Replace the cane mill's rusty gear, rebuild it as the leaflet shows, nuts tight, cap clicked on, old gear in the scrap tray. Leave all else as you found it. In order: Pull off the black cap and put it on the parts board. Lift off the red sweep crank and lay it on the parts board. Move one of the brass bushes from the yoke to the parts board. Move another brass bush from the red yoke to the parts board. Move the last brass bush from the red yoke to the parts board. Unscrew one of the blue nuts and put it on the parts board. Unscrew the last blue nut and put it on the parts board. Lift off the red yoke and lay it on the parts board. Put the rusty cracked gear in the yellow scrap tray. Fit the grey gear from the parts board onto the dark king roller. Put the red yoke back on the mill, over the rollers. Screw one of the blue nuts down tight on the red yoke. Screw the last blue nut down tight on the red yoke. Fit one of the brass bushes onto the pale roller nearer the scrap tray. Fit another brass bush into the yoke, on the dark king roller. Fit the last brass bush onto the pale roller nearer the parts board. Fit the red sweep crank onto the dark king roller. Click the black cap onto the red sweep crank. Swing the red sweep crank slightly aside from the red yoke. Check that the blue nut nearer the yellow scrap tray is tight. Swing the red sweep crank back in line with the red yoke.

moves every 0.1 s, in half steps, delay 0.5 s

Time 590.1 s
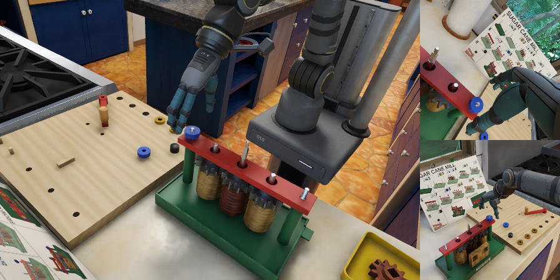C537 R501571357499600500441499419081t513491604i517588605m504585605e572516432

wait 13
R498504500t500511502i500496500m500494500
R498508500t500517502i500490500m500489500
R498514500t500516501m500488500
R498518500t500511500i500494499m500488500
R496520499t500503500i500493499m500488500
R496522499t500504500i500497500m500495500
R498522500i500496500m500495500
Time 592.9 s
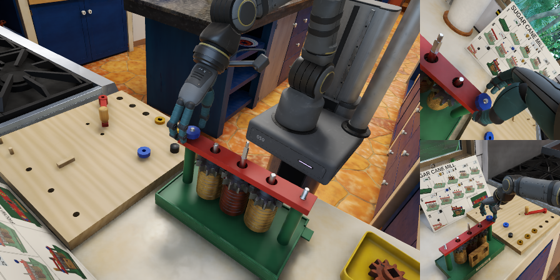C537 R501578357499600500441499419046t513511605i518570605m504569605e571516431

Rt500505500i500495500m500495500
Ri500495500m500495500
Rt500504500i500495500m500495500
Rt500504500i500495500m500495500
Rt500504500i500495500m500495500
Rt500505500i500496500m500495500
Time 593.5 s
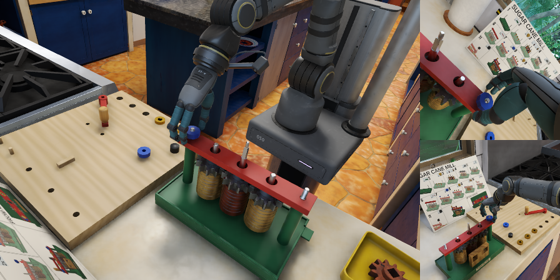C537 R501578357499600500441499419045t513511605i518568605m504568605e571516431

Rt500505500i500496500m500495500
Rt500500499i500496500m500495500
Rt500499500i500496500m499500500
Rt500506499i500498500m500498499
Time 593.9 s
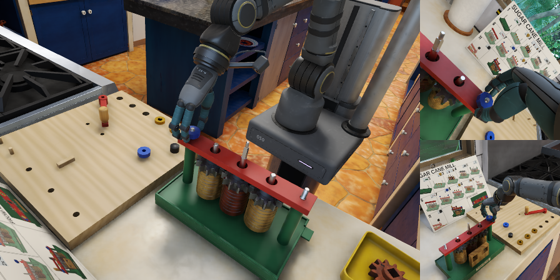C537 R501578357499600500441499419033t513516605i518562605m504561605e571516431

Rt501518496i500493498m500496498
Rt502526492i499487496m500492497
Rt501521494i499489497m500493498
Ri499489496
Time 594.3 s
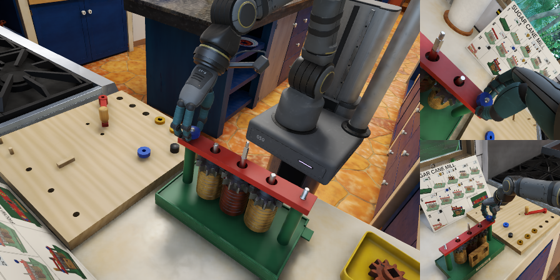C537 R501578357499600500441499419026t513518605i518557605m504556606e571516431

Rt501523492i500486495m501491497
R498500500500504500500t501520494i500489496m501493497
R498500500500510500500
R498498500500514500500t501521493i499489496
R498498500500514500500t501520494i499490497m500493498
R498498500500514500500
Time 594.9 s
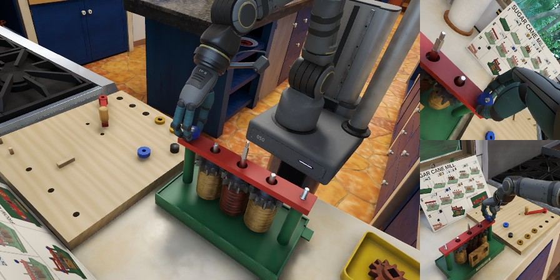C537 R501578357499600500441499419022t513521604i517556605m503555605e571516431

R498498502500514500500
R498500502500514500500t503522493i499488496m500491497
R496500501500514500500t504525491i499486495m500490496
R496500501500514500500t505527490i499485495m500489496
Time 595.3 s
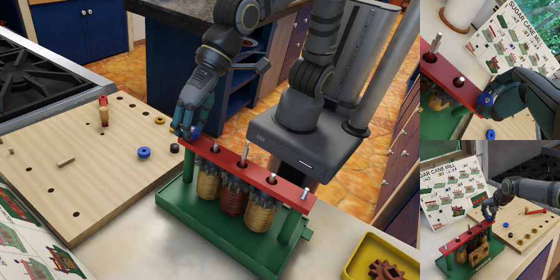C537 R501578357499600500436499423022t513521604i518555605m504556605e572516431

R496498501500514500500
R496498501500512500500
R495498503500510500500
R495498503500508500500
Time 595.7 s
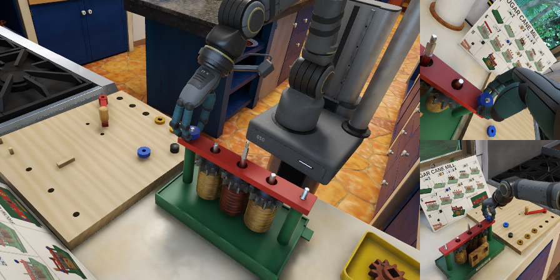C537 R501578357499600500430499428022t511521604i518555605m503556606e572516431

R495500503500506500500
R495500503500506500500
R495498503500506500500
R495498503500506500500
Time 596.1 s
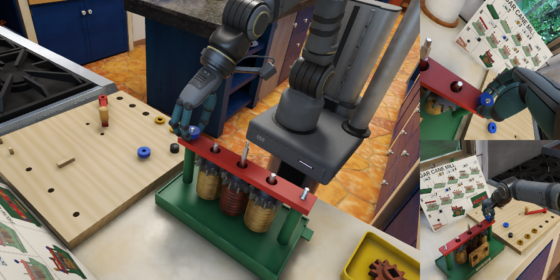C537 R501578357499600500425499434021t511521604i518554605m503556605e573516431

R495498503500506500500
R495500503500506500500
R495500503500506500500t507527490m501488495
R495500505500506500500
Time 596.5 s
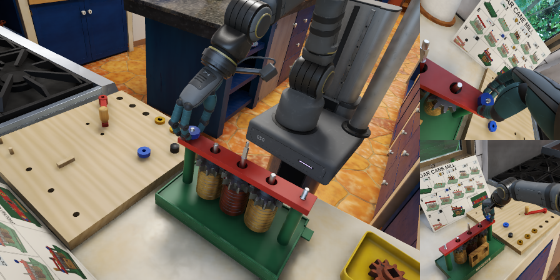C537 R501578357498600500423499436021t511521604i518554605m503556606e573516431

R495500505500506500500
R495498505500506498500
R498500502500500500500
hold
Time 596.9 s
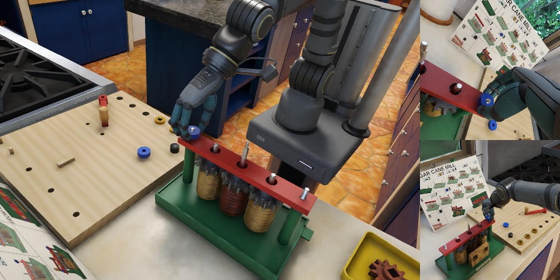C537 R501578357498600500421499438021t510521604i518554605m503556606e573516431

hold
Rt508527490
hold
Rt508531487i499484493m500487494
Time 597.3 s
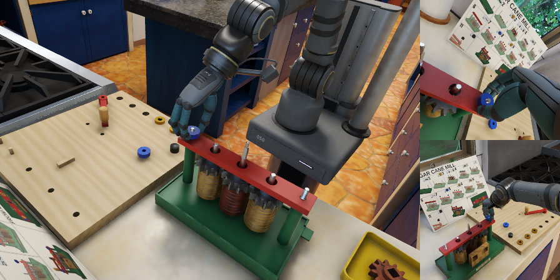C537 R501578357499600500420499441021t511521604i518554605m504556606e573516431

R498500502500504500500t508534485i499481493m500486494
R498500502500508500500t507534484i499481492
R498498502500512500500t507535484
R496498501500512500500m501485494
R496498501500512500500
R495498503500512500500
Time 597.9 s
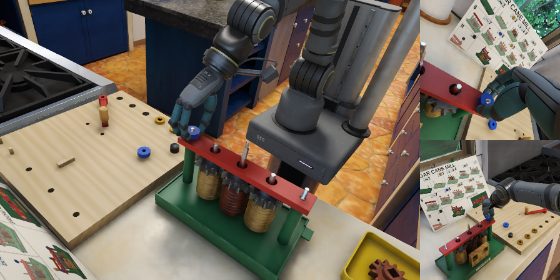C537 R501578357498600500420498439021t513522604i518554604m504556605e573516431

R495498503500514500500
R495498503500514500500
R495498503500514500500
R495500503500512500500
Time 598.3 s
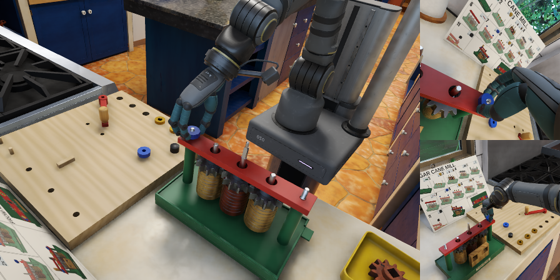C537 R501578356498600500417498444021t513522604i517554605m504556605e573516431

R495500503500510498500
R495500503500508498500
R495498503500506500500
R495498503500506500500
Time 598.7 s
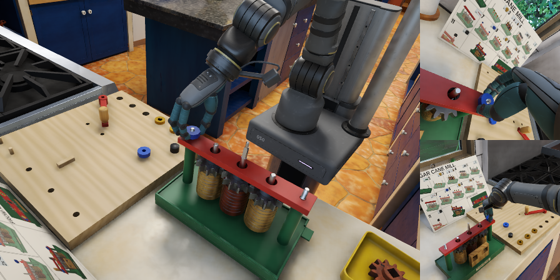C537 R501578356498600500413498450021t512522604i517554605m504556606e573516430

R495500503500506500500
R495500503500506500500
R495500503500506500500
hold
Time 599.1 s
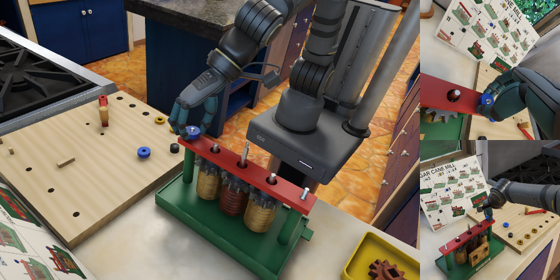C537 R501578356498600500411499454021t512522604i517553604m504556606e573516430

R495500503500506500500
hold
R495500503500506500500t509535484i500482493m500485493
R495500503500506498500
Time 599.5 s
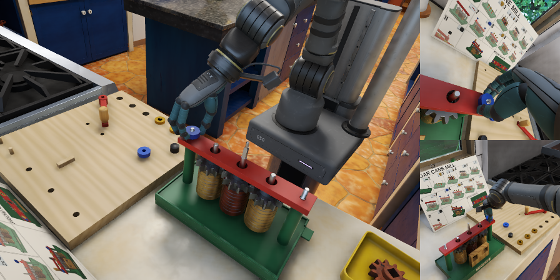C537 R501578356498600500410498457021t512522604i517553604m504556606e573516429

R495500503500508498500
R495498503502510500500
hold
R495498503500506500500
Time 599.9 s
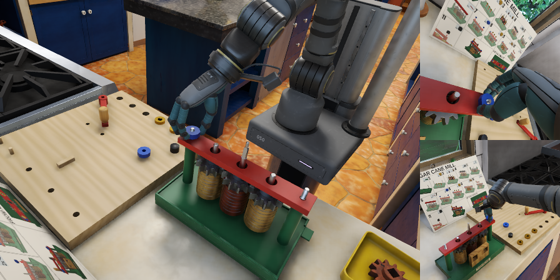C537 R501578356498600500409498458021t512522604i517553604m504556606e573516429

hold
hold
Rt510535484i498483493m500484493
Rt510538481i498481492m500483492
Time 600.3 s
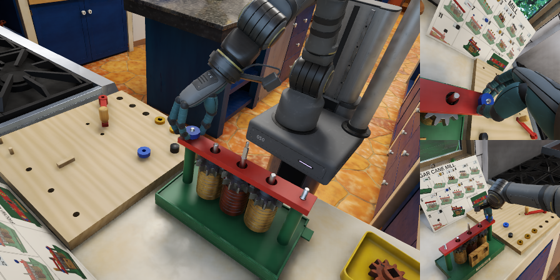C537 R501578356498600501408498462021t512522604i519553605m504557605e573516429

R495498503500506500500t511540479i498480491m500482492
R495498503500510500500m500482491
R496498501500512500500
R496498501500514500500
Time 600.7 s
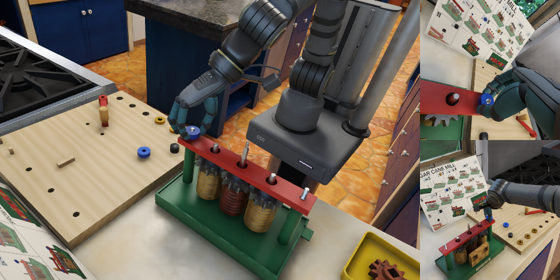C537 R501578356498600500407499463021t512521604i519553605m504557605e573516429

R496498501500514500500
R495500503502514500500
R503498508502512500500t495517490i497481491m499485495
R507496509500512500500t493510495
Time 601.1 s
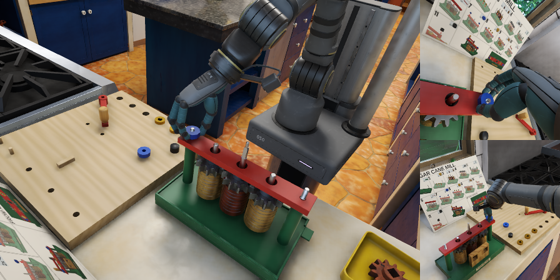C537 R501578356498600500406498466020t513522604i520552605m505556605e573516429

R501498504500500500500i498482491m499486495
Rt493512493i498481490m500485493
R503498505t494513491i498481489m501485493
Rt494514491m502486494
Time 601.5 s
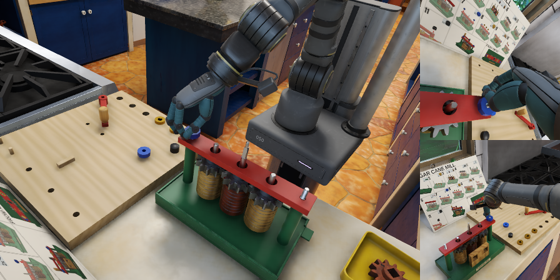C537 R500578355498600500404498473000t525550593i518545602m505550603e572517427

Ri499481490
hold
Rt494514490m496487493
Rt494515490i499480489m496486493
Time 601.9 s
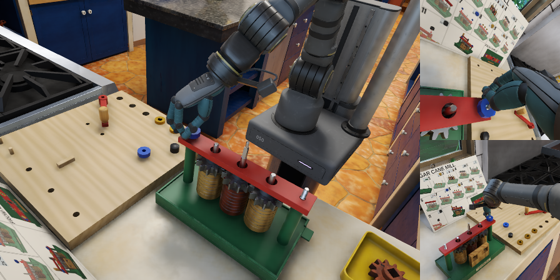C537 R499578355498600500404498473000t524550595i517543602m503548604e572517427

R508500503t493509495i499485492m496489495
R504498501t492503499i500489495m497491496
R500494498t491497502i500494497m498493497
R497488495t489495503i499496498m499494497
R495482495t488495503i498499500m500494498
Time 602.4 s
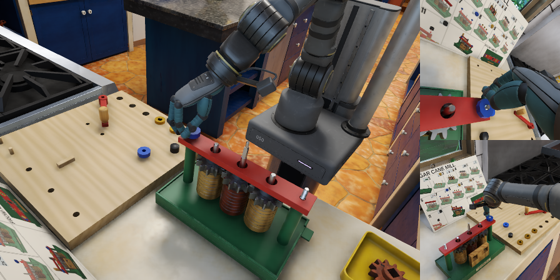C537 R499578355497600500404498473000t524550596i517543603m508547605e572517427

R494476499t489493504i499500500m501496498
R494474501t489491505i500501501m500498500
R493474503t489492504
R496478501t489492504m500501501
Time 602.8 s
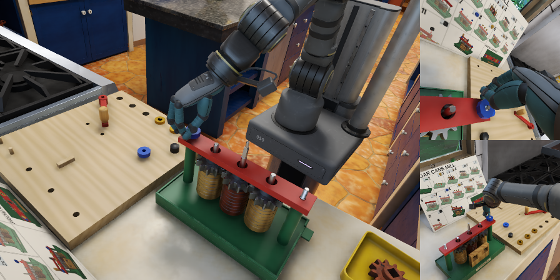C537 R499578355498600500404498473000t527547597i520541603m504547605e571517426

R496482501t489489505i501503502m500499501
Rt489492505i501500502
R498494500
Rt491497502
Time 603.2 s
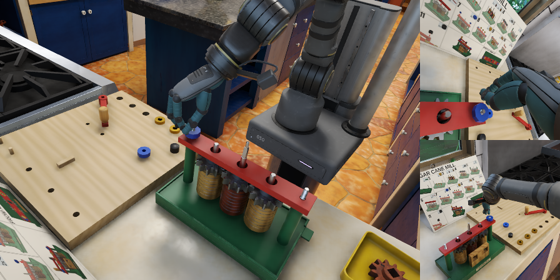C537 R498574354498600500404498474000t524545599i517542603m504543604e571517426

Rt496502499i499494498m500498499
Rt498504498i499494498
hold
R498500502500498500500t499501499i500499499m500503500
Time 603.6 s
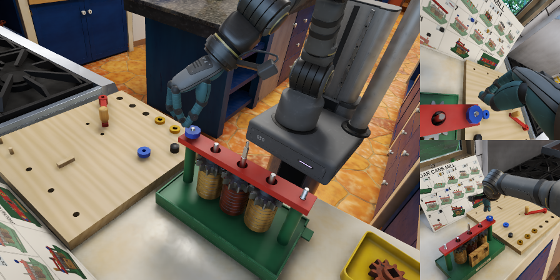C537 R497571355498600500404498473000t522540602i517544605m503542605e571517426

R493500505500496500500t499489501i500511501m500515502
R488500510500492500500t500477501i501524501m499524501
R482500516500486500500t500475500i500526499m500524500
R476500523500478500500m500517499
R469500530500472498500
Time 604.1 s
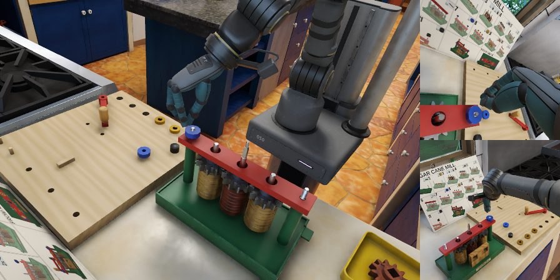C537 R498571354498600500404498473000t513535604i518543606m503541605e571517426

R462500537500466498500t500496500i500503500
R456498540500462500500
R454500542500460500500
R454500542500460500500
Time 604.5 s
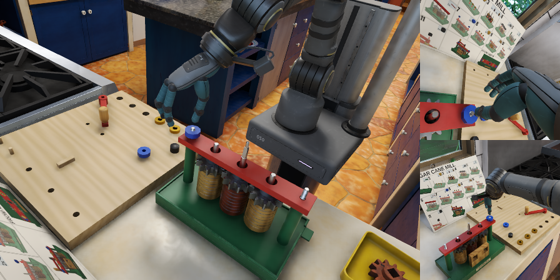C537 R496571356498600500405498468038t513514605i518565606m503565606e571517427

R454506542500458500500
R454514542500458500500
R458524538500458500500
R463534535500458500500
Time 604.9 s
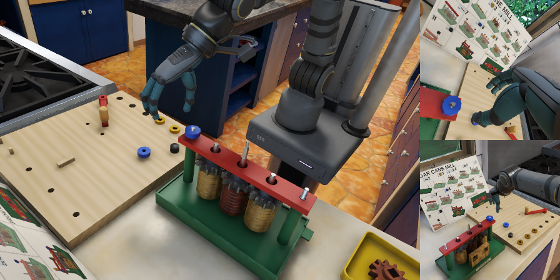C537 R489571363498600500414499449050t513508605i518571605m503570605e570517429

R472544528500458500500
R478552523500458500500
R488556514500458500500
R493558509500458500500
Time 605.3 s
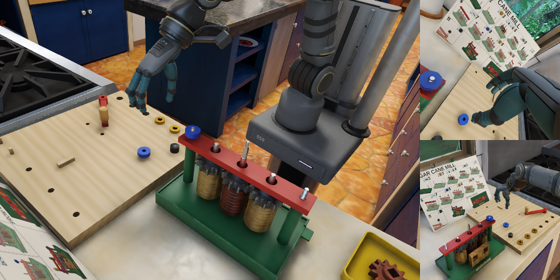C537 R481572370498600500430499429050t513508605i518571605m503570605e565518430

R498560502500462500500
R498558500502468500500
R498550498502478500500
R498540498
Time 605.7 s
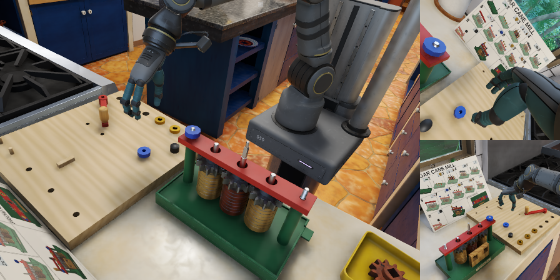C537 R476580375499600500450499413050t513508605i518571605m503570605e558520430

R500528500
R500518500
R500510500
hold
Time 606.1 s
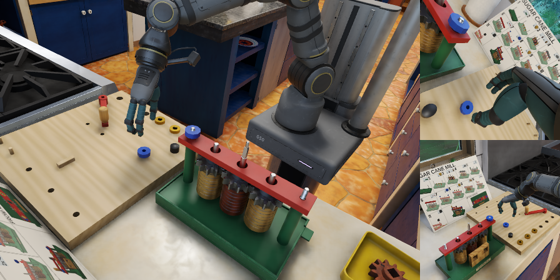C537 R476590376499600500470499404050t513508605i518571605m503570605e551523430

hold
hold
hold
Rt500498500i499503500m500495498
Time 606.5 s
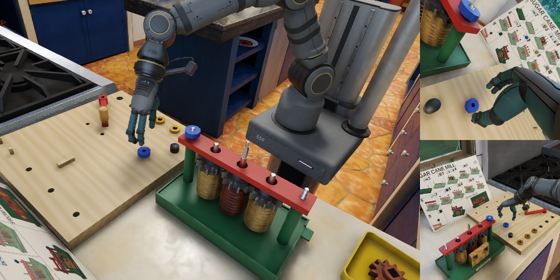C537 R476595376499600500473500404050t513508605i518571605m503570605e548525430

Rt500492501i498509501m501482490
Rt500486500i496515500m501472476
Rt500485498i496514498m502473465
Rt500489498i497509498m501484471
Rm500494482
Rm501498494
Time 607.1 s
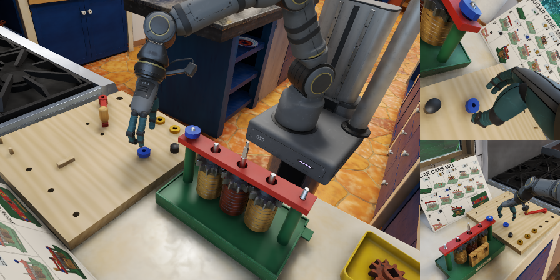C537 R476596376499600500473500404051t513507605i518572606m503567604e548525429

Rm500500496
Rt500503501i499497501
R498504500t500509501i499492501
R498508500t500514501i500488501
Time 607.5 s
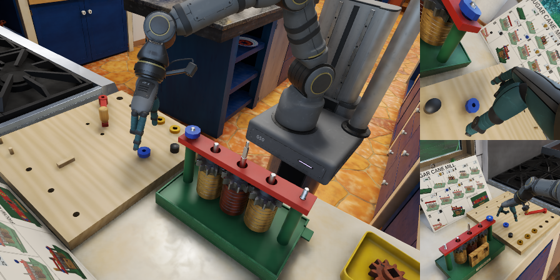C537 R476596376499600500473500404060t513491604i513589604m505537568e548525429

R496516499t500513500i500488500
R496522497t500511500i500489500
R496528497t500502500i500499500
R494530497t500506500i500495500m500500498
R494530497t500504500i500498500m500499500
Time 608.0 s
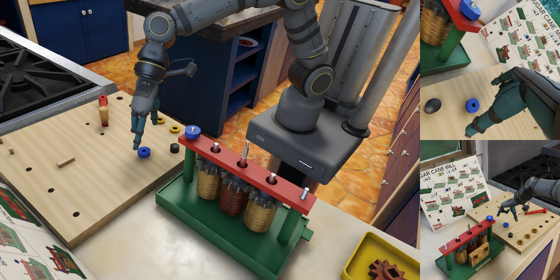C537 R476596376499600500473500404056t513492604i512585605m505537563e548525429

R494530497i500496500
R496530497t500501500m500500501
R498526500t500503500i500496500m500500498
R500522500t500501500i500498500m500501500
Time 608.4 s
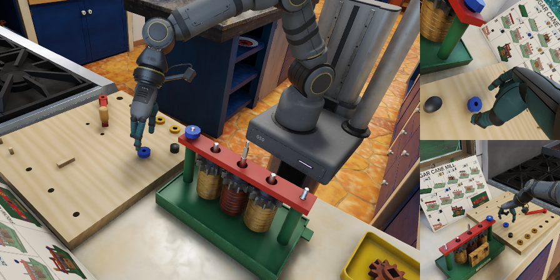C537 R475599375499600500473500404035t513506605i512571606m505537563e547526429

R500514500t500504500i500496500m500500498
R500508500t500499500i500501500m500500501
Rt500499500
Rt500499500
